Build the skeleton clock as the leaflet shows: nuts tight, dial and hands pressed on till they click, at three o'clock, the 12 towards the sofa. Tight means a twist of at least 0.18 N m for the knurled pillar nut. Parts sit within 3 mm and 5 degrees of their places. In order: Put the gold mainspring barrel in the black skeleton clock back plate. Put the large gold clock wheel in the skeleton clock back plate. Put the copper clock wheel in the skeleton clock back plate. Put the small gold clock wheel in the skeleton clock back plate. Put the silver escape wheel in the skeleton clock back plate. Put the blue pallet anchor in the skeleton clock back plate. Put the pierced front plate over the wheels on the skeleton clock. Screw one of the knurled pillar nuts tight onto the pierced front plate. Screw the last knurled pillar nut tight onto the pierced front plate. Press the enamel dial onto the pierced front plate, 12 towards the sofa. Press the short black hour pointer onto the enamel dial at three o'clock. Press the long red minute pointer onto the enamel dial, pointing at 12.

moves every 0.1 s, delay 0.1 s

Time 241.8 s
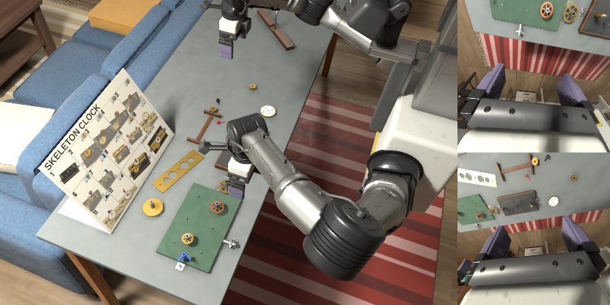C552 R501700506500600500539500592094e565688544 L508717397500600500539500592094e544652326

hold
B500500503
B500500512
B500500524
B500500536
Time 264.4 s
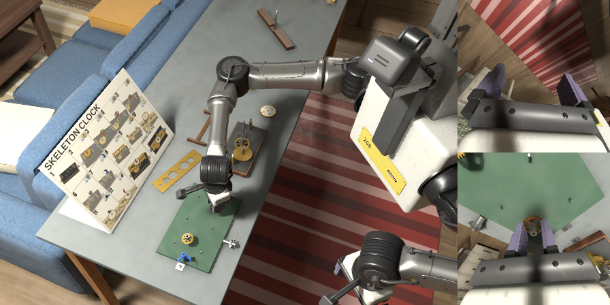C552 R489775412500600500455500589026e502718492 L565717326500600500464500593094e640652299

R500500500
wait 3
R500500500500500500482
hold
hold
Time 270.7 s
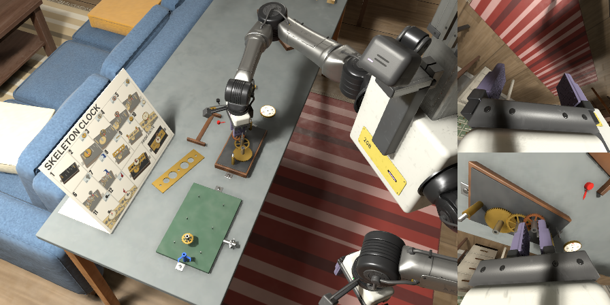C552 R505765480500600500469500595020e535712556 L565717326500600500464500593094e640652299

R489462472
R483473456e462489464 Le500500500
R479487445
R477498442
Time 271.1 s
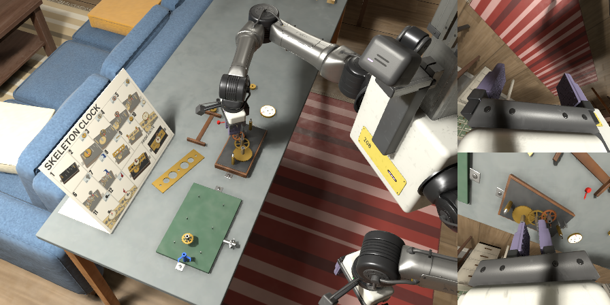C552 R499753464500600500469500595020e522708542 L565717326500600500464500593094e639652299

R477505441
R477506441
R477506441
R477506441499501500500e477501442
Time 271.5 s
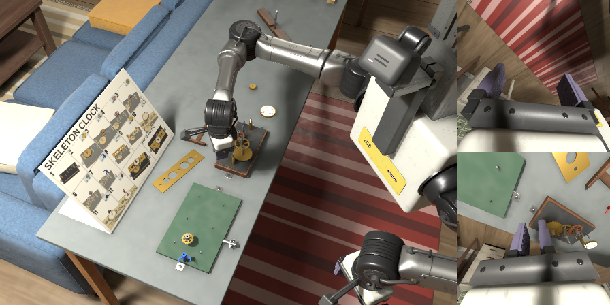C552 R488755436500600500469500595020e508709519 L565717326500600500464500593094e639652299

R477506441e481500441
R477506441
R477507442500500501500
R477507442
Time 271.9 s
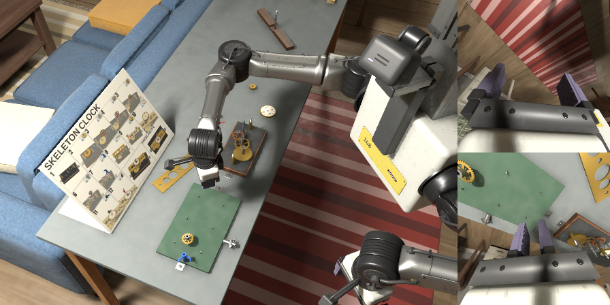C552 R480757415501600500470500595020e501709493 L565717326500600500464500593094e639652299

R477508442
R478511443
R481517452
R485523463
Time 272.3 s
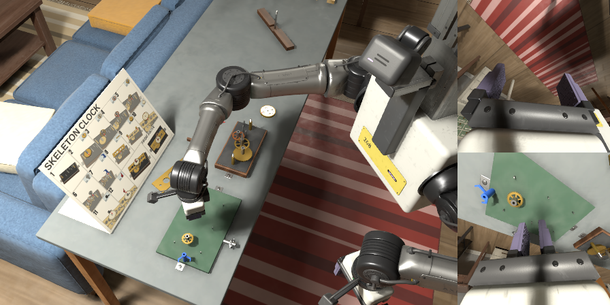C552 R471761391501600500470500595020e502712467 L565717326500600500464500593094e639652299

R490525479
R495521491
R498513499
hold
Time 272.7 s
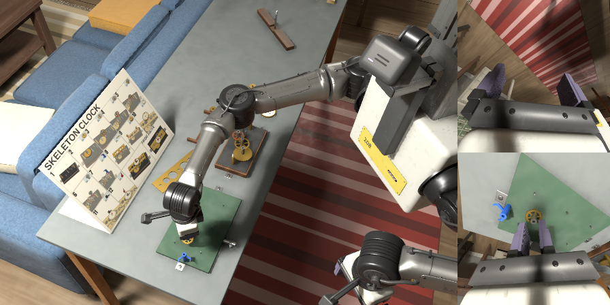C552 R469769386500600500470500595020e504716459 L565717326500600500464500593094e639652299

R499501500500501500500
R499500500
hold
R500501500
R499506500
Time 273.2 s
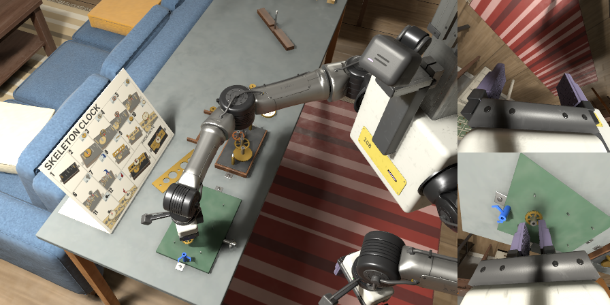C552 R469769386500600500471500596020e504716459 L565717326500600500464500593094e639652299

R499513499
R499515500
R500514500
R500508501
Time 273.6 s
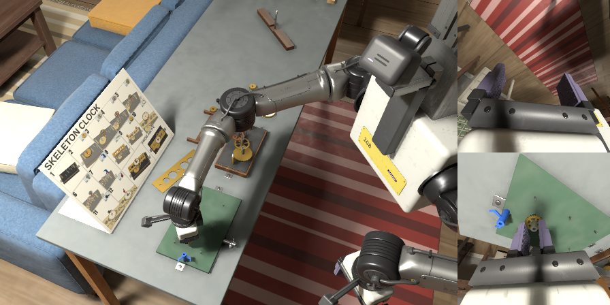C552 R468774385500600500471500596020e505719458 L565717326500600500464500593094e639652299

R500503500
hold
hold
R500500500500499500488
hold
